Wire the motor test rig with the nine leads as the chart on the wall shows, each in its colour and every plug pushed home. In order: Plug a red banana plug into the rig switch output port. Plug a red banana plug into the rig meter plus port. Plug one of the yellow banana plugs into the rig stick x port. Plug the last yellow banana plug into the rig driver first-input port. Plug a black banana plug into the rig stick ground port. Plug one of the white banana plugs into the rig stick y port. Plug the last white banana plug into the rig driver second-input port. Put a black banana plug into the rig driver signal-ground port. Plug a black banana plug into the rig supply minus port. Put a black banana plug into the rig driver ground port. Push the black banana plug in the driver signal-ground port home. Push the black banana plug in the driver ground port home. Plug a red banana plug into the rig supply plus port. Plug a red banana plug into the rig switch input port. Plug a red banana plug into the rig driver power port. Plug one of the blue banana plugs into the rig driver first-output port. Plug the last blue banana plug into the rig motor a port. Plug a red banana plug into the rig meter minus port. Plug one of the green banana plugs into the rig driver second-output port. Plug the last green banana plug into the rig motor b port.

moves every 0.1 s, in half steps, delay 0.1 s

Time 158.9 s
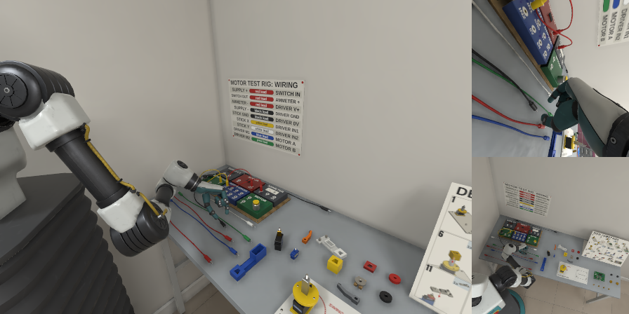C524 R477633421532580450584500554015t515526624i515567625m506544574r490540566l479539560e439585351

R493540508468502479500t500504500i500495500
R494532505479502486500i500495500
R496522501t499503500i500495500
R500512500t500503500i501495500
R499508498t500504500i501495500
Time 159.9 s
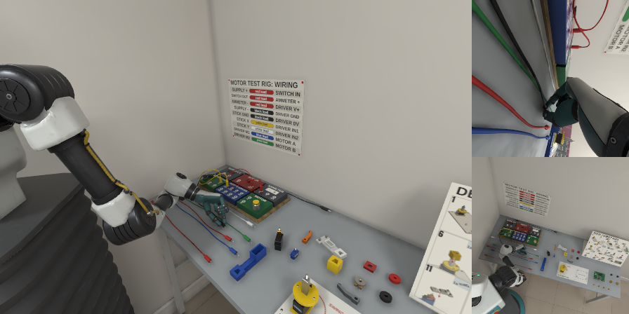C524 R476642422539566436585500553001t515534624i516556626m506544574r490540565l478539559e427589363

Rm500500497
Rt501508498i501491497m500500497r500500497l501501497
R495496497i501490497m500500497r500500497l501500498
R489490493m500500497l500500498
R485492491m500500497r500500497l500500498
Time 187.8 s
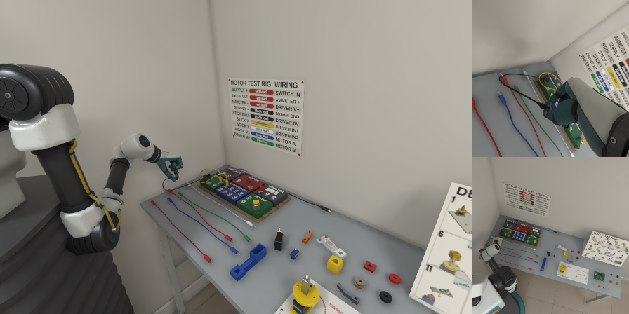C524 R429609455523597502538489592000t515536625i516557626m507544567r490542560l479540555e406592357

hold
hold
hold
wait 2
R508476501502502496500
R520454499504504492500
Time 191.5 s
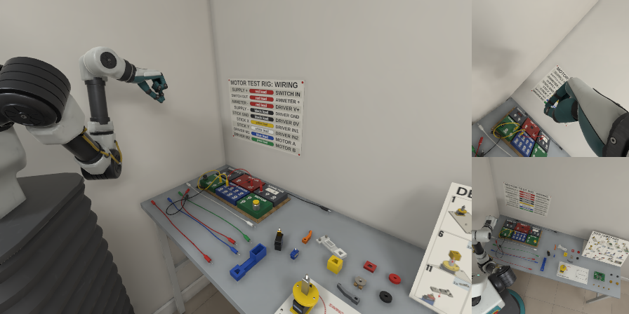C524 R429531462530590531547458577000t515541624i517552626m506544568r490541561l478540555e389571411

R500536500496504501500t500497499i500503500m500500502r500500502l501500501
R503570503492510506500t500487500i499513501m500499505l501498503
R504592505493520513500t500482500i499518500m500500505r500501503l500499504
R507600505497530518500m500500502r500500502l500499503
R507602505499536521500m500500502r500500502
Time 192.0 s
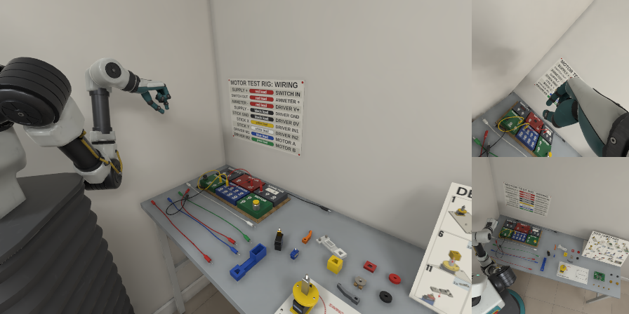C524 R430542463528593526554463576008t515531624i516563626m506543572r490541563l479539558e391577403

R505602503501536520500t500498500i499502500
R505604503501536520500r500499501
R505606503502536519500r500499501l500500501
R507608505502538519500
R507608505504538517500
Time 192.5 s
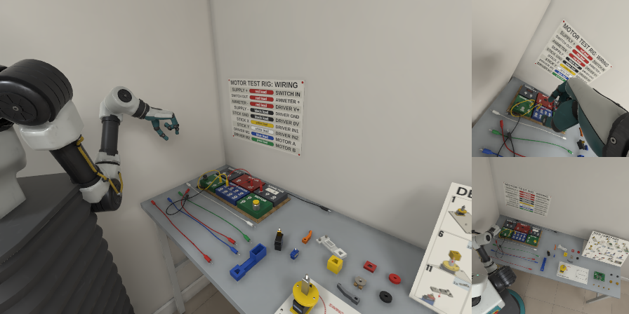C524 R431569464518597519579475555019t515523624i515571626m506543574r490541565l479539559e395586387

R507608505507538518500
R505608503508536517500
R505610503508538517500
R505610503507538515500
R505610503508538517500
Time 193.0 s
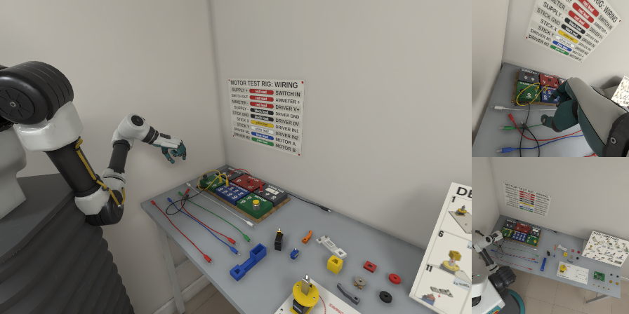C524 R433596465509598519595486527019t515523624i515571626m506543574r490540566l478539560e400590378

R505608503510536515500
R507608502510534515500
R505600503507530512500
R503584500503518510500
R500560500
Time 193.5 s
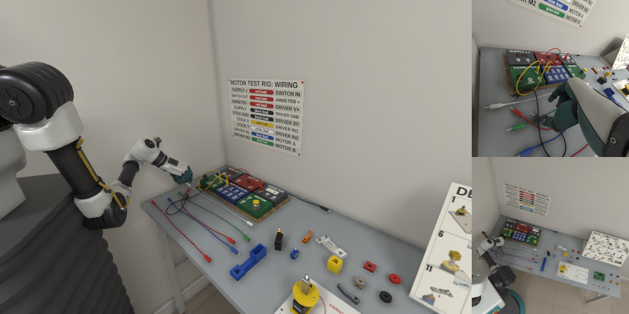C524 R435623466503597524600497497019t515523624i515571626m506543574r490540566l478539560e403590376

R499530498
hold
Rt500501500
hold
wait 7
R497510497500504500500t500505500i500494500
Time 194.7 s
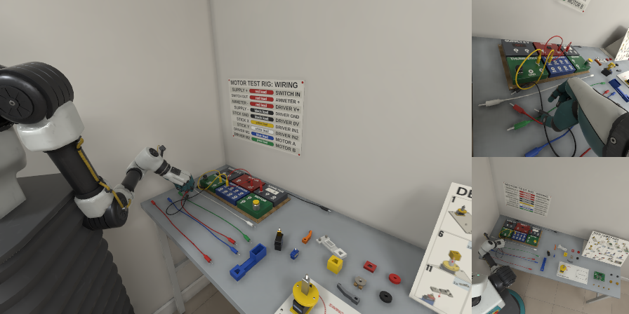C524 R435632466502597524600500494018t515524624i515571626m506543574r490540566l478539560e403590376

R495522494500506500500
R492532493t500505500i500493500
R493532495t500504500i501493500
R495528497t500504500i501493500
R499520498t500504500i501493500
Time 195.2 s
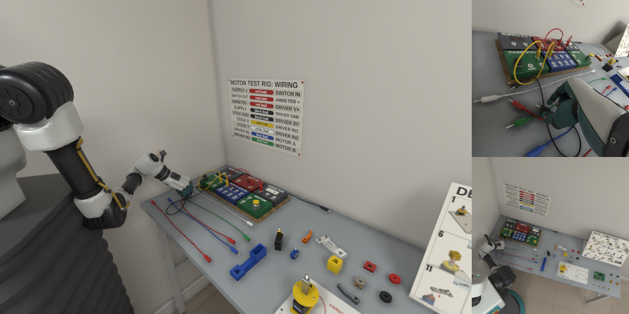C524 R434638465502597524600500491007t515531624i516562626m506543574r490540566l478539560e403590376

R499512498t500504500i501493500
R499506498t500505500i501493499
Rt500503499
R497500500t500508498i501489497m500500498r500500499l501500498
Rt501511497i502487496m500500497r500500497
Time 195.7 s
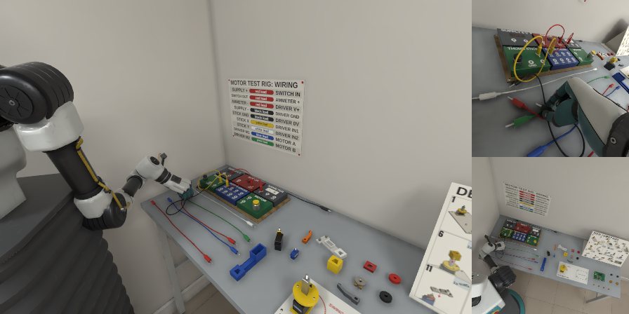C524 R434641465502597524600500491001t515533625i516556627m506543574r490540566l478539560e403590376

Rm500500497l501501497
R499498498t501511497i502487496m500500497r500500497
R499496498m500500497r500500497l501500497
R499494498
R499490498t501512497m500500497r500500497l500500498
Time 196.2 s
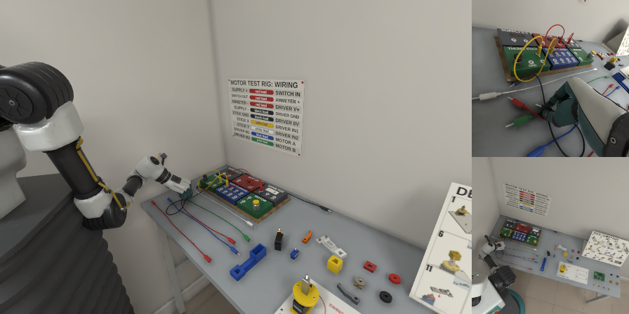C524 R434641465502597524600500491001t515533625i516554626m506544569r490540561l479539556e403590376

R497484500m500500497l500500498
R497478500m500500497r500501497l500500498
R497474500
R499474498i502488496m500500497l500501498
Rm500501498r499501498
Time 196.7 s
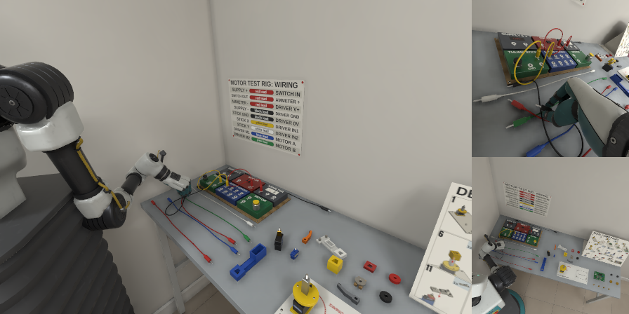C524 R434636465502597524600500491001t515533625i516554626m506544565r491541557l479540552e402590375

R500492500
hold
Rm500501499r500502499l500501499
hold
R500484497500500497500
R505464496502500496500
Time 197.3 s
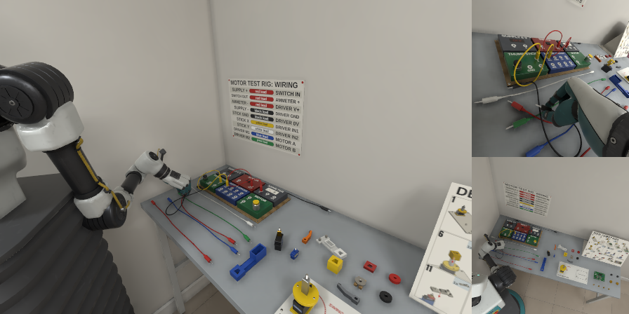C524 R434636465502597524600500491002t515533625i516554626m506545563r490543556l478541551e403590376

R509440492503496487500
R517422489505488478500
R520414487505482468500
R524414488504480463500
R524418488503482462500
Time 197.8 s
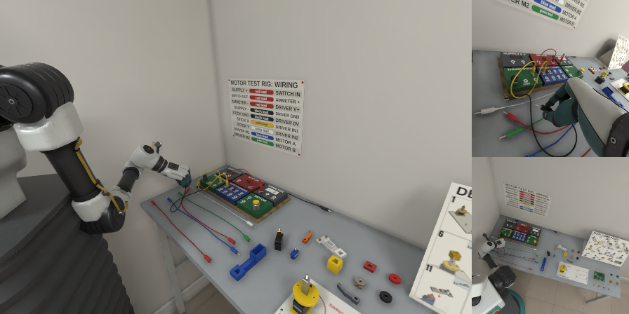C524 R438622464513595527599487498002t515533625i516554626m506545563r490543555l478541551e403591372

R524422491503484462500
R522426490504486461500
R522428492503486459500
R521428491503486459500
R518428491501486460500
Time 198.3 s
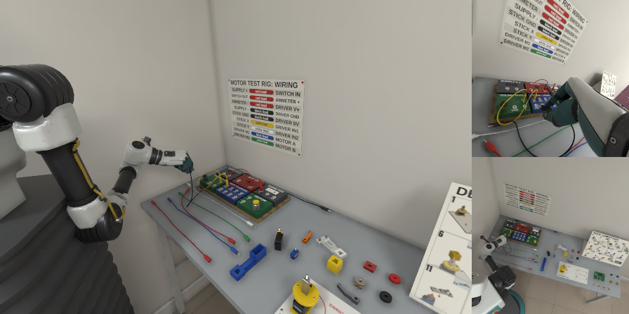C524 R445603461539586532589456510002t515533625i516554626m506545563r490543555l478541551e404592365

R514428489501486460500
R511428491500488459500
R507428492500488459500
R502426493500488459500
R499426493501488460500
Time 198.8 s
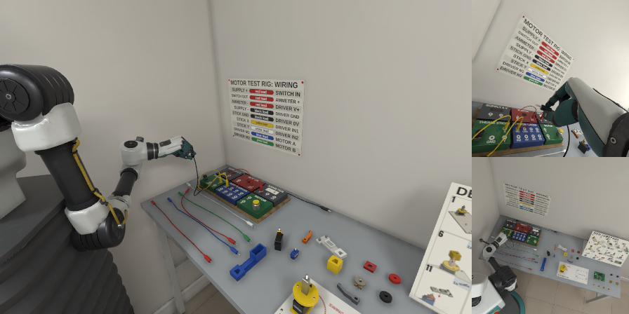C524 R449585459562569538568429519002t515533625i516554626m506545563r490543555l478541551e408592360

R497428493501488460500
R494428492501488460500
R492428493500488459500
R492428493500488459500
R493430495500490459500
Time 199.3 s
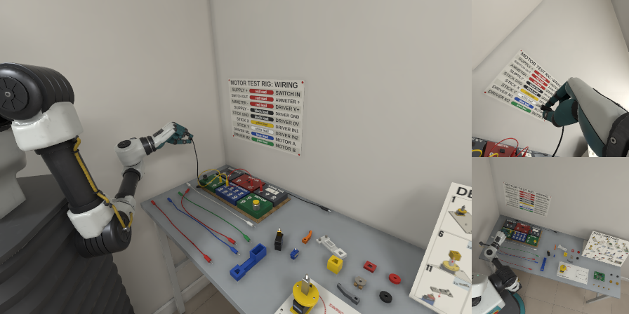C524 R449567458577546545539411524002t515533625i516554626m506545563r490543555l478541551e415592355

R495430494500490459500
R495430494501492460500
R493428495500492459500
R493424495503492459500
R493418495504492461500
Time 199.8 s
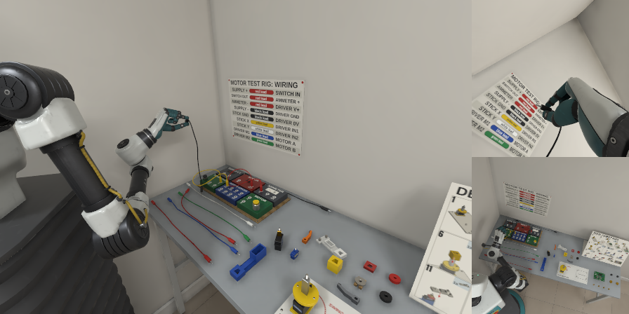C524 R449549457584518551504404526002t515533625i516554626m506545563r490543555l478541551e428589352

R495410497506494467500
R492404499510496471500
R490400500514498479500
R491408502513498484500
R493422501511498491500
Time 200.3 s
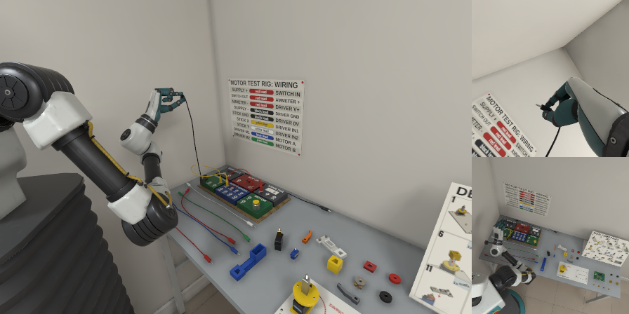C524 R448527456583492555477405520002t515533625i516554626m506545563r490543555l478541551e444582357

R493440501508498494500
R494458499506500498500
R494474499
R496486501502500499500
hold
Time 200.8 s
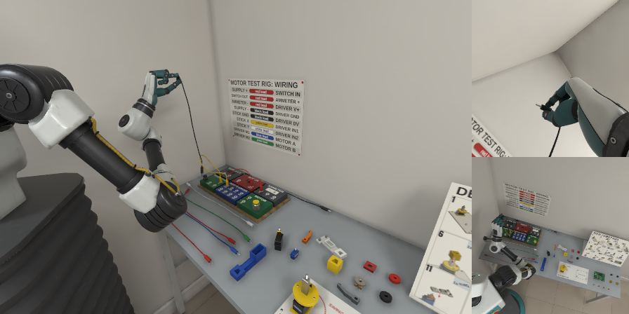C524 R447513456582484555473405514002t515533625i516554626m506545563r490543555l478541551e448580364

hold
hold
hold
R497498500
hold
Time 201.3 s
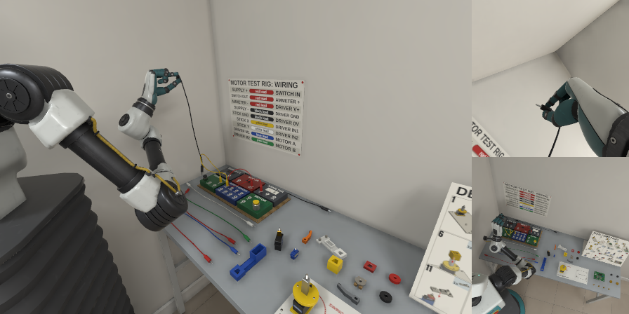C524 R447513456582484555472405513002t515533625i516554626m506545563r490543555l478541551e448580364

hold
hold
hold
hold
hold
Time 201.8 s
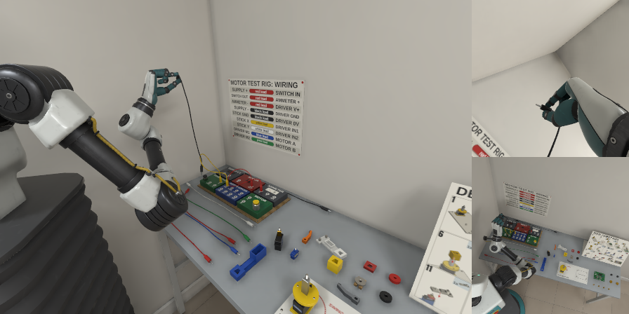C524 R447513456582484555472405513002t515533625i516554626m506545563r490543555l478541551e448580364

hold
hold
hold
hold
hold
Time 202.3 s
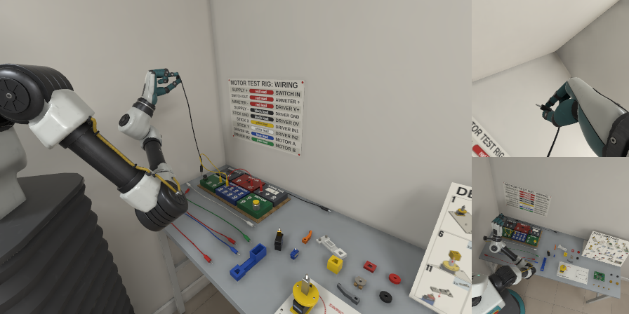C524 R447513456582484555472405513002t515533625i516554626m506545563r490543555l478541551e448580364

hold
hold
hold
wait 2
R501498489501502502500
R508498475505506503500
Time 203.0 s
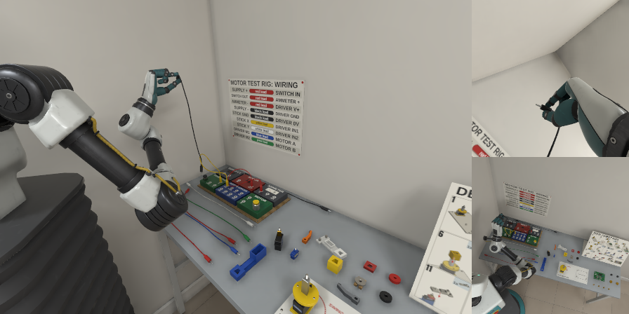C524 R447513456582484555472405513002t515533625i516554626m506545563r490543555l478541551e449580364

R519498457512508506500
R527500447518510506500
R530502442526508507500
R532506441533506506500
R533508442539504504500
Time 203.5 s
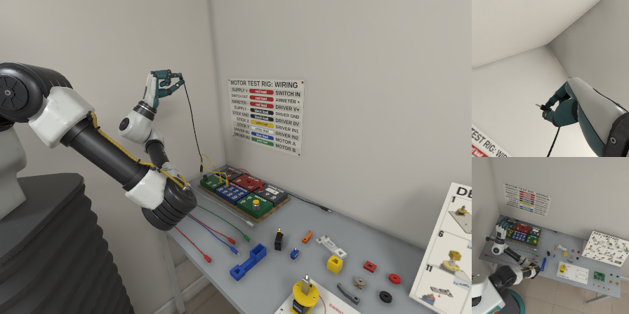C524 R452513446586482548477403504002t515533625i516554626m506545563r490543555l478541551e457574359

R536512446539504504500
R537516447538504506500
R538518449535506505500
R532514456525508506500
R526512466515510506500
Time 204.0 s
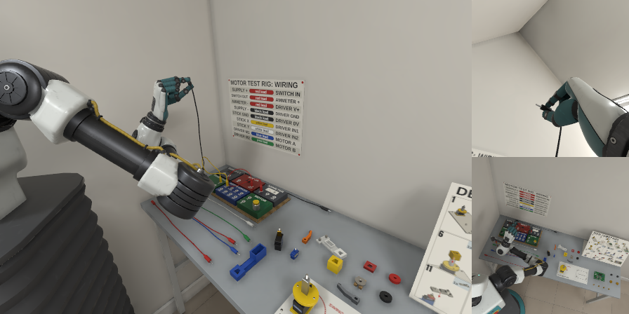C524 R463517430588471538481406472002t515533625i516554626m506545563r490543555l478541551e470561354

R518508478508508507500t500513497i502487496
R512506486505508503500
hold
R499500498
hold
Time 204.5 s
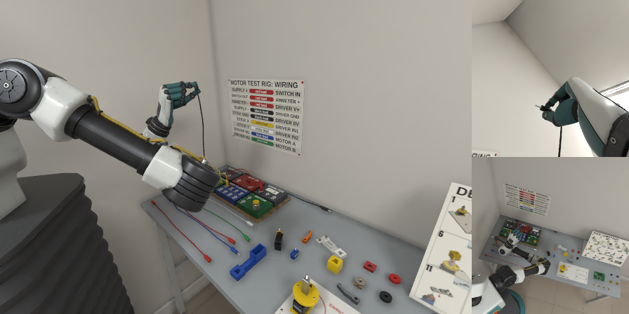C524 R467519426591472532482407468002t514532626i516553626m506545563r490543555l478541551e471559353

hold
hold
hold
R495498504
hold
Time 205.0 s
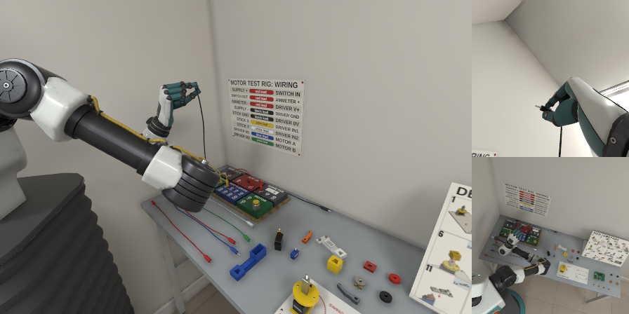C524 R467519426591472531482407468003t514531626i516553626m506545563r490543555l478541551e471559353

hold
hold
hold
hold
R496498501i502490497
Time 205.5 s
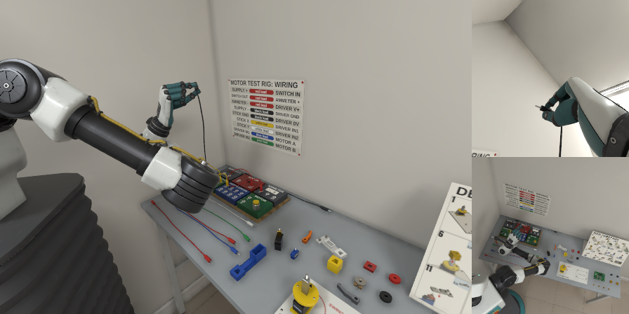C524 R467519426591472531482407468003t514531626i516552626m506545563r490543555l478541551e471559353

hold
hold
hold
hold
Rt502514496
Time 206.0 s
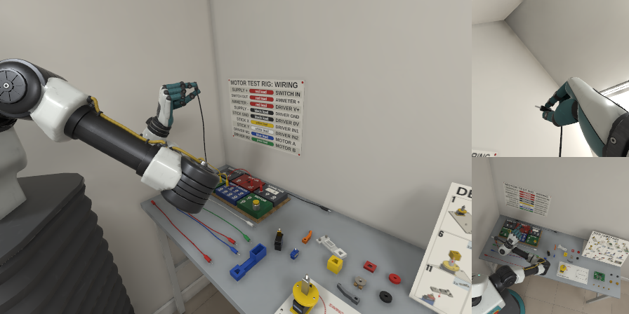C524 R466519426591472531482407468002t514532626i517553626m506545563r490543555l478541551e471560353

hold
hold
hold
hold
hold
R497482503503500500500
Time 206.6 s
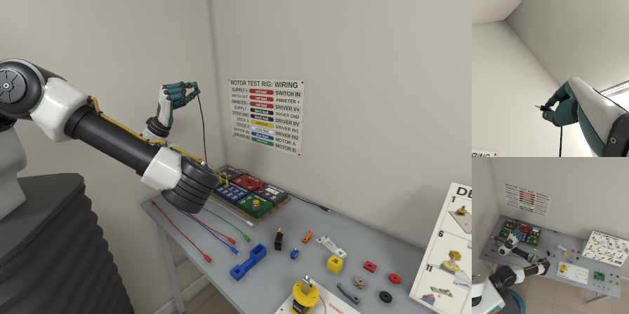C524 R467519426591472531482407468002t514532626i517553626m506545563r490543555l478541551e471560353

R498464504504502499500
R498446507510506497500
R496436508516512495500
R496432511521516494500
R496430511522520492500t503514496
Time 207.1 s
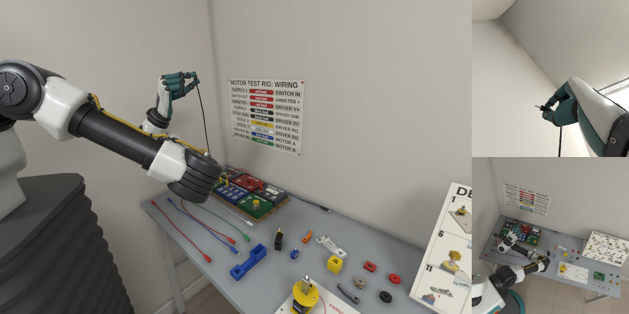C524 R467509426592468524479410461002t514532626i517553626m506545563r490543555l478541551e472557362

R498432510519516492500
R498436507513510494500
R497448503507504497500
R496462501
R496478501503500497500
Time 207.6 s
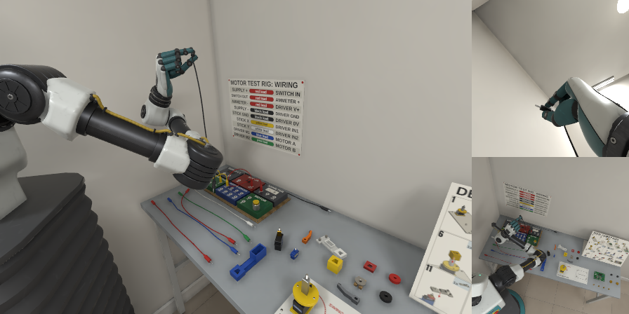C524 R467495428592462511471416453002t515532626i517553626m506545563r490543555l478541551e472556371

hold
hold
hold
hold
hold
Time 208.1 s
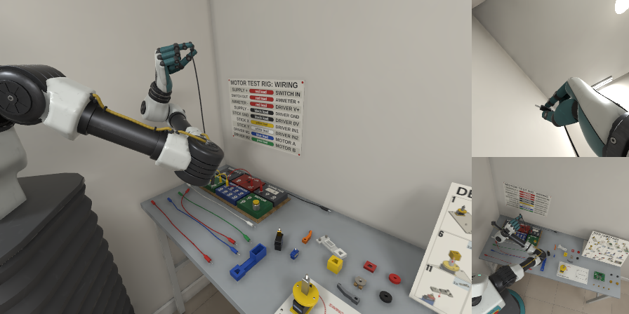C524 R467493428591461510470417452002t515532626i517553626m506545563r490543555l478541551e473555372

hold
hold
hold
hold
hold
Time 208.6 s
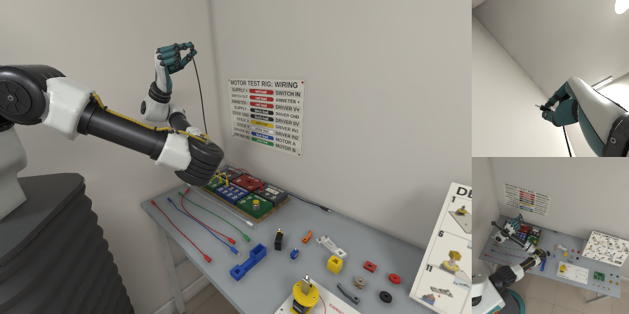C524 R467493428591461510470417452002t515532626i517553626m506545563r490543555l478541551e473555372

hold
hold
hold
hold
hold
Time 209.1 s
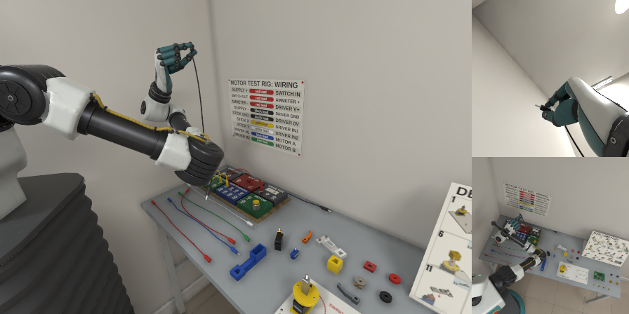C524 R467493428591461510470417452002t515532626i517553626m506545563r490543555l478541551e473555372

hold
hold
hold
hold
hold
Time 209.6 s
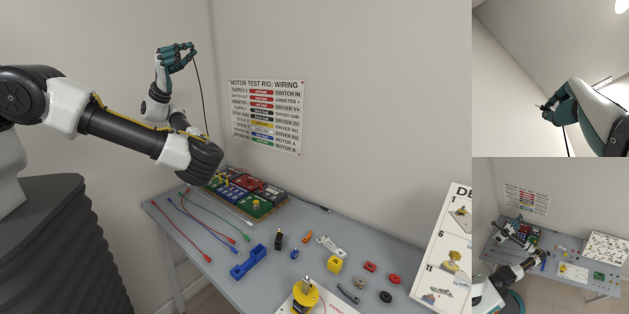C524 R467493428591461510470417452002t515532626i517553626m506545563r490543555l478541551e473555372

hold
hold
hold
hold
hold
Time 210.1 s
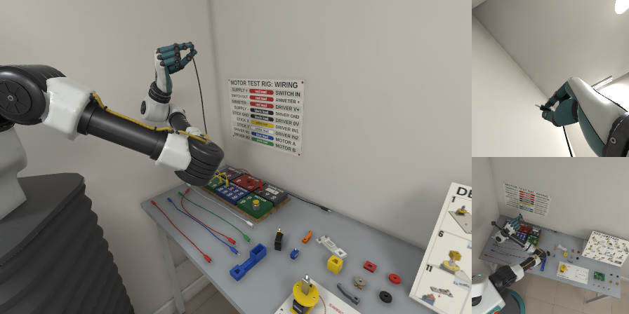C524 R467493428591461510470417452002t515532626i517553626m506545563r490543555l478541551e473555372

hold
hold
hold
hold
hold
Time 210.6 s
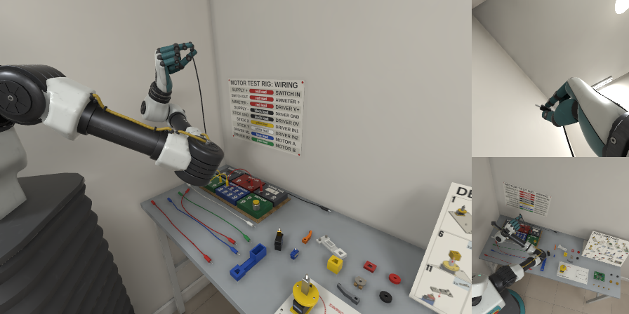C524 R467493428591461510470417452002t515532626i517553626m506545563r490543555l478541551e473555372

hold
hold
hold
hold
hold
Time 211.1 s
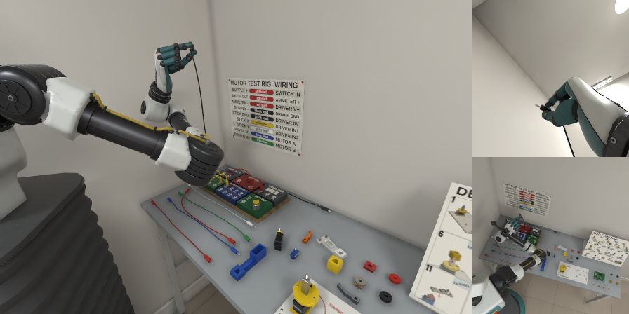C524 R467493428591461510470417452002t515532626i517553626m506545563r490543555l478541551e473555372

hold
hold
hold
hold
hold
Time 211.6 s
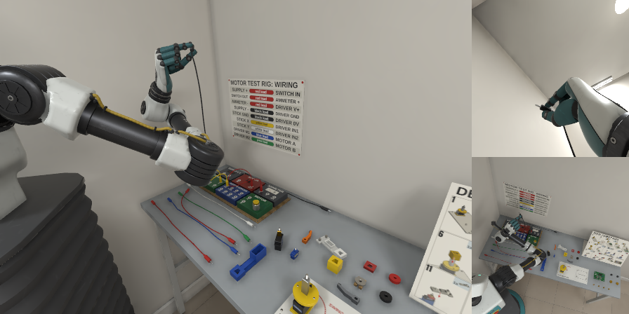C524 R467493428591461510470417452002t515532626i517553626m506545563r490543555l478541551e473555372

hold
hold
hold
hold
hold
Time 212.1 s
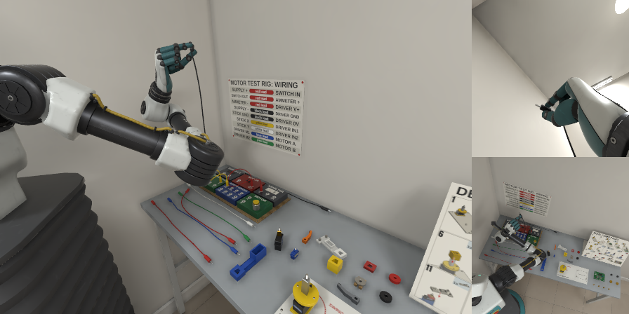C524 R467493428591461510470417452002t515532626i517553626m506545563r490543555l478541551e473555372

hold
hold
hold
hold
hold
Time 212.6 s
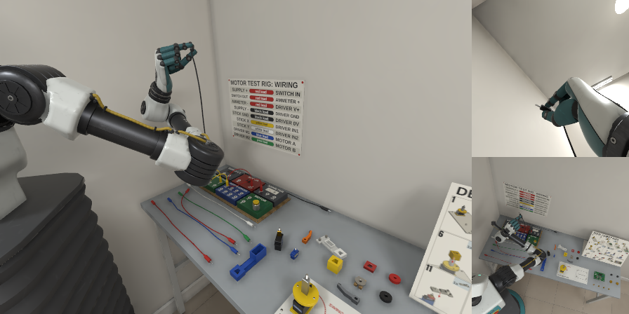C524 R467493428591461510470417452002t515532626i517553626m506545563r490543555l478541551e473555372

hold
hold
hold
hold
hold
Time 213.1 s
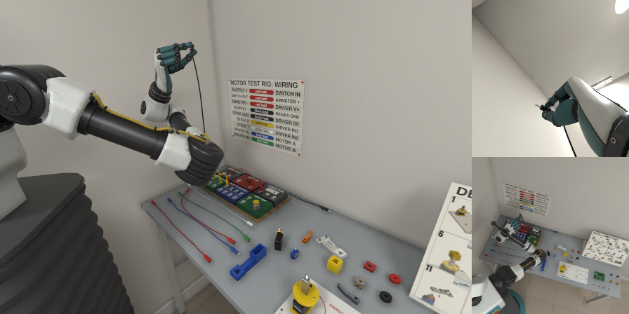C524 R467493428591461510470417452002t515532626i517553626m506545563r490543555l478541551e473555372

hold
hold
Rt502515496i501490497
hold
hold
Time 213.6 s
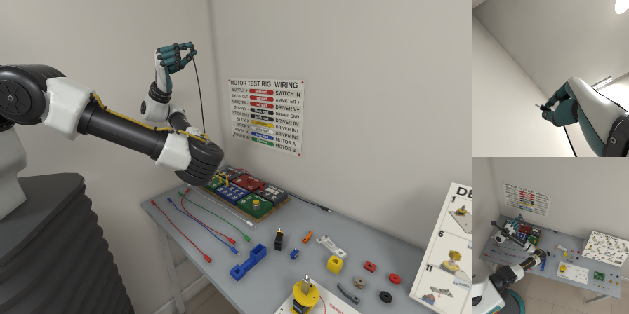C524 R467493428591461510470417452002t515532626i517553626m506545563r490543555l478541551e473555372

hold
hold
hold
hold
hold
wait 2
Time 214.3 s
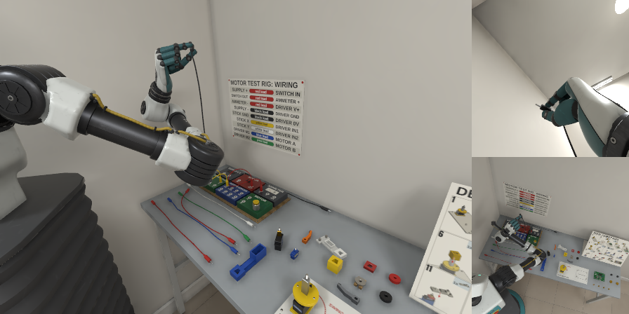C524 R467493428591461510470417452002t516533626i517554626m506545563r490543555l478541551e473555372

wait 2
Rt501515496
R496506501498500501500
R496524498497500503500
R496548498494496502500
R496572495487488503500
R498588491480482504500
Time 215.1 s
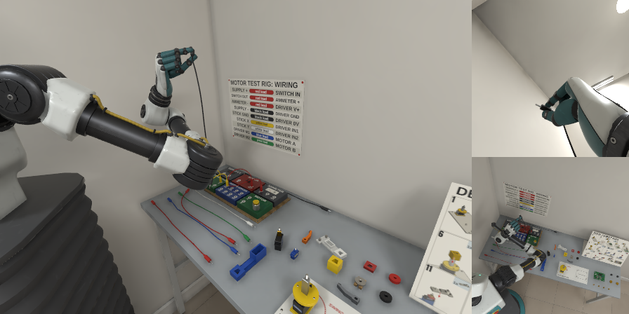C524 R467498427592462512471416454002t515533626i517554626m506545563r490543555l478541551e472557369

R498592488475476504500
R498590488474474503500
R498586491474472503500
R498582494473472499500
R497578497473470496500
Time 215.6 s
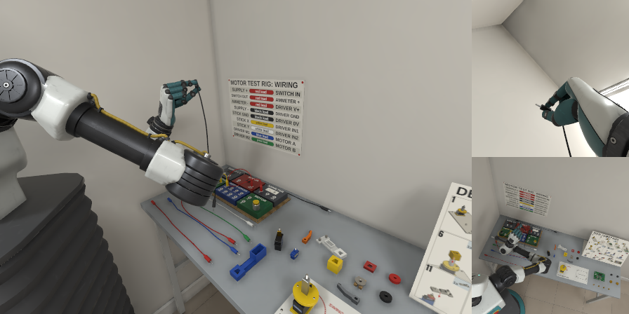C524 R467520426588469536481408466002t515533626i517554626m506545563r490543555l478541551e474555352

R499580498475474494500
R499584498476482499500
R497588500475490504500
R491582505476492514500
R483574511475494523500
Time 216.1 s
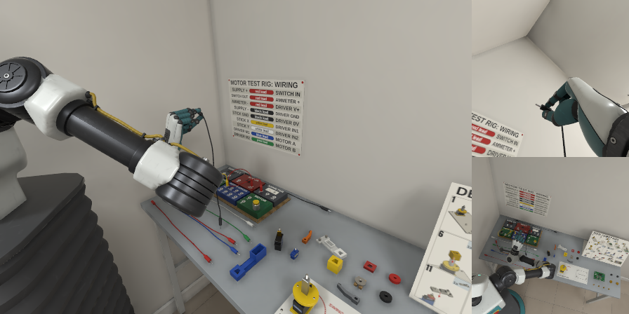C524 R467541426579478557485403483002t515533626i517554626m506545563r490543555l478541551e473553339

R478564518475494530500
R475554523477494532500
R471548528478492533500
R468546531478492533500
R465546533478490533500
